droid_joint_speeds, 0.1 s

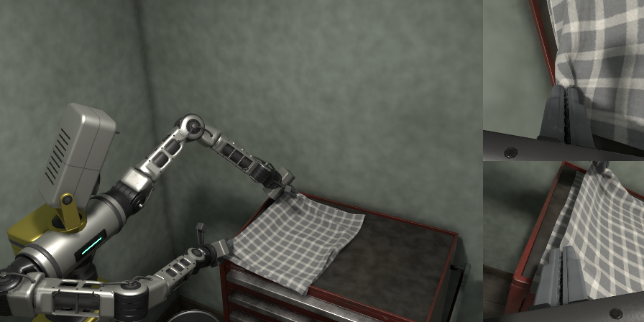R joints 85 -23 -111 74 -155 8 -147, 303 375 1029, 1 93 -38, 82 21 53, 2. L joints -20 120 -32 85 62 -26 -1, 370 736 1031, 32 65 -69, -46 -53 -71, 2. Torso joints 481. Camera 1049 -747 2138, -44 74 -51, 87 49 -5

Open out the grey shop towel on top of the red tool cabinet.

[0.02, -0.11, -0.12, 0.06, -0.09, 0.05, -0.10, 1.00, -0.06, 0.11, -0.24, -0.01, 0.54, 0.26, -0.55, 1.00, 0.001]
